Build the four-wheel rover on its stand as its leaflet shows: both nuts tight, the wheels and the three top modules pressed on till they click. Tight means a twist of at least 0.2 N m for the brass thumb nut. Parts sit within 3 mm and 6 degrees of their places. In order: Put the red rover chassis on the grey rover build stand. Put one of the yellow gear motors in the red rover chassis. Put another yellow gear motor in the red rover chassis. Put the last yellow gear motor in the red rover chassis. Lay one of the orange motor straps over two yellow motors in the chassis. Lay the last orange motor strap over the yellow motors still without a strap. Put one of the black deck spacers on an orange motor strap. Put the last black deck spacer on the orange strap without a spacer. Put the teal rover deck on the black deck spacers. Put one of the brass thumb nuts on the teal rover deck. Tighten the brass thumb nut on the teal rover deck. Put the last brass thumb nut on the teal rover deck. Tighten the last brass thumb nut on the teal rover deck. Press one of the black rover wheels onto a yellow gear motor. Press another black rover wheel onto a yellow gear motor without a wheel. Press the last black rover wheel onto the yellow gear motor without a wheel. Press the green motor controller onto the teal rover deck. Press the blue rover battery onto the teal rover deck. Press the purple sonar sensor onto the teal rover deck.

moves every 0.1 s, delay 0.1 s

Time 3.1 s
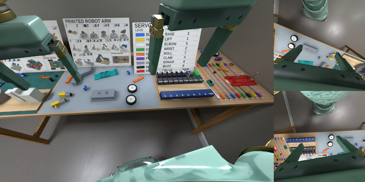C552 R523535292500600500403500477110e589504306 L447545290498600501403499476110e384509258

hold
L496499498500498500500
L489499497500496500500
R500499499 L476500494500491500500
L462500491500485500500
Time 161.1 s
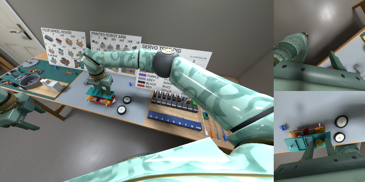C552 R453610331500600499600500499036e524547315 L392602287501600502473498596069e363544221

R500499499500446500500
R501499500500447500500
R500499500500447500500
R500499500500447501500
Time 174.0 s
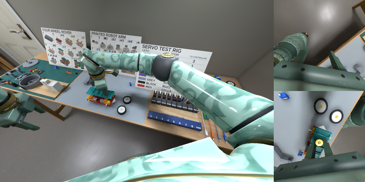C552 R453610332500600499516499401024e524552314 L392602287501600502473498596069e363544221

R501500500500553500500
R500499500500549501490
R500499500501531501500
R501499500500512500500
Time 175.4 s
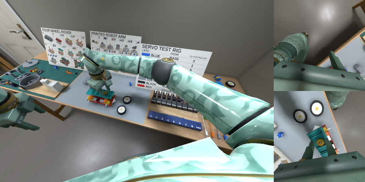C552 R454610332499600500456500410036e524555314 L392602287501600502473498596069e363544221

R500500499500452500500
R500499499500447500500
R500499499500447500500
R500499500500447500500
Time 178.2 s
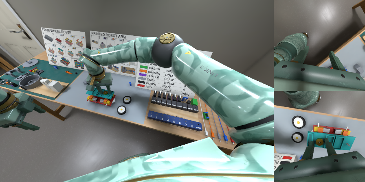C552 R454610332499600501404499471036e522536314 L392602287501600502473498596069e363544221

R500500500500458499480e499503499
R500499500500479500500
hold
hold
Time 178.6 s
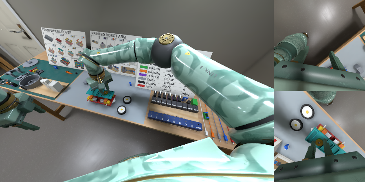C552 R454610332499600500422500437024e522537314 L392602287501600502473498596069e363544221

hold
hold
R501499500500522500500
R501499500500544500500
R501500500500553500500
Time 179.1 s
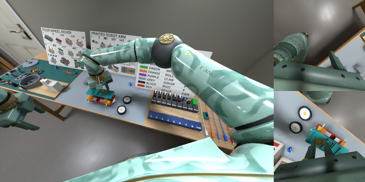C552 R454610332499600500407500464024e522537314 L392602287501600502473498596069e363544221

R501500500500553500500
R501499500500553500500
R501499499500554500500
R501499499500554501500
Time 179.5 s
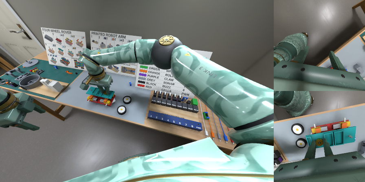C552 R454610332500600501409500541024e522538314 L392602287501600502473498596069e363544221

R501499499500553501500
R501499500500553500500
R501499500500554500500
R501499500500554500500
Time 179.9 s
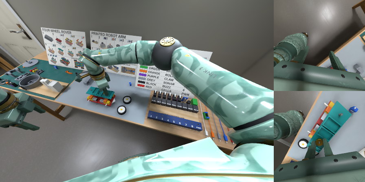C552 R454610331500600500464500593024e523540315 L392602287501600502473498596069e363544221

R501499500500554500500
R501499500500553500500
R500499500500553500500e501507500
R500499500500553500500
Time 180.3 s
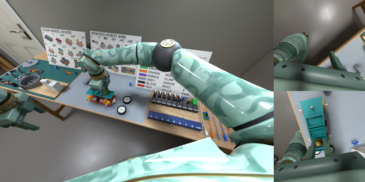C552 R454610331500600499541500591024e523542315 L392602287501600502473498596069e363544221

R500500500501554500500
R500500500501554500500
R501500500500554500500
R501500500500554500500
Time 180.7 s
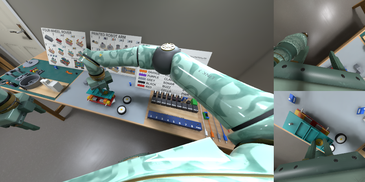C552 R453610331500600500593500536024e524544315 L392602287501600502473498596069e363544221

R501500500500554500500
R501499500500554500500
R501499500499555500500e500510500
R501500500499555500500
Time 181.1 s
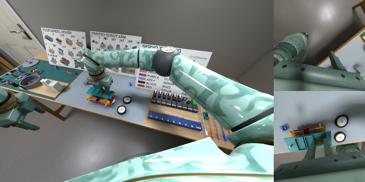C552 R453610331500600499591500459025e524547315 L392602287501600502473498596069e363544221

R501500499500554500500
R500499499500554500500
R500499499500554500500
R500500500500554500500
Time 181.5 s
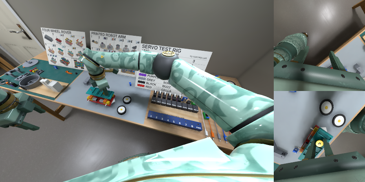C552 R453610331499600500536500407025e525550315 L392602287501600502473498596069e363544221

R500500500500555500500
R500500500500554500500
R500500500500550500500
R500500501500533500500
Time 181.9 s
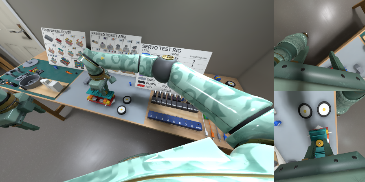C552 R454610332499600500460500408025e524554314 L392602287501600502473498596069e363544221

hold
R500500500500502500500
hold
R500500500500500500514
R500500500500500500512
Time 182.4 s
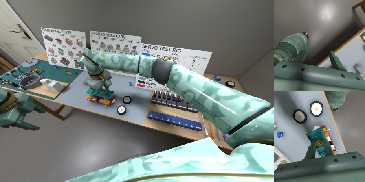C552 R454610332499600500450500413024e524554314 L392602287501600502473498596069e363544221

hold
hold
R501500499500496500500
R501500499500479500500
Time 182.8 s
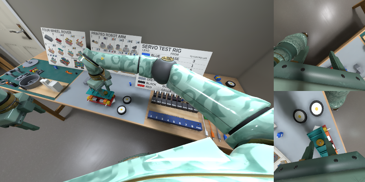C552 R454610332499600500451500413036e524554314 L392602287501600502473498596069e363544221

R500499500500461500500
R500499500500451500500
R500499500500449500500
R500499500500450500500e501496500
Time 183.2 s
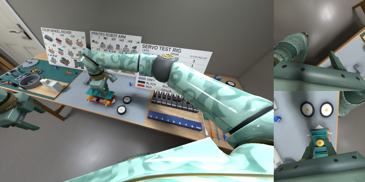C552 R453610332500600500506500400036e524551314 L392602287501600502473498596069e363544221

R500499499500450500500
R500500499500450500500
R500500499500449500500
R500500500500449500500
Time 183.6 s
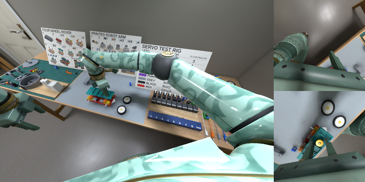C552 R453610331500600499572500430036e524549314 L392602287501600502473498596069e363544221

R501499500500453501480
R501499499500471501500
R500499499500489500500
hold
